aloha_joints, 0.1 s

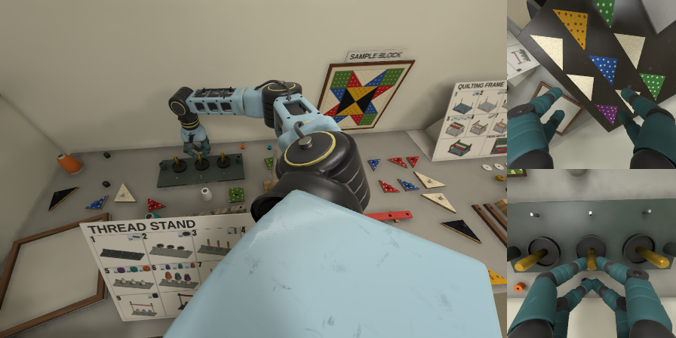R joints 57 62 -67 73 77 -79 -23, 504 -442 69, 0 0 -100, 84 54 0, 6, tips 18 -11 129, 19 12 130, -19 5 131, -19 -4 131. L joints 121 69 -107 109 -76 98 122, 434 315 313, 0 0 -100, 13 99 0, 80, tips 18 48 131, 19 -48 131, -19 -49 131, -19 48 131. Torso joints 742. Base. Head -64 52. Camera 87 -68 635, 27 -55 -79, -90 -44 0
[2.103, 1.210, -1.861, 1.897, -1.330, 1.707, 2.121, 0.72, 0.018, 0.048, 0.131, 0.019, -0.048, 0.131, -0.019, -0.049, 0.131, -0.019, 0.048, 0.131, 0.990, 1.077, -1.174, 1.281, 1.351, -1.374, -0.395, 0.06, 0.018, -0.011, 0.129, 0.019, 0.012, 0.130, -0.019, 0.005, 0.131, -0.019, -0.004, 0.131, 0.742, 0.000, 0.000, 0.000, -1.111, 0.910]

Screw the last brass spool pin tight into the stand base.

[2.103, 1.210, -1.861, 1.896, -1.330, 1.707, 2.120, 0.72, 0.018, 0.048, 0.131, 0.019, -0.048, 0.131, -0.019, -0.048, 0.131, -0.019, 0.048, 0.131, 0.973, 1.088, -1.160, 1.301, 1.347, -1.374, -0.161, 0.00, 0.018, 0.012, 0.116, 0.019, -0.024, 0.105, -0.019, -0.032, 0.102, -0.019, 0.033, 0.101, 0.742, 0.000, 0.000, 0.001, -1.111, 0.910]
